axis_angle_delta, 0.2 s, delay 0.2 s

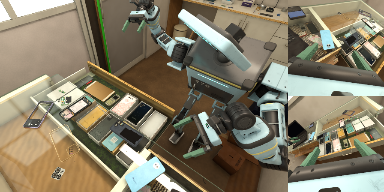R 235 -517 399, 86 13 -50, 1 -97 -24, 110. L 597 34 270, 58 -56 -59, -69 -72 1, 110. Camera 903 74 793, -55 -40 -73, -61 79 3

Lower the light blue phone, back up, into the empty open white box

right position: 0.0 0.0 0.0; rotation: 0.58 -0.46 0.67 0.1
left position: 5.2 -2.5 -2.0; rotation: 0.34 0.51 0.79 17.7
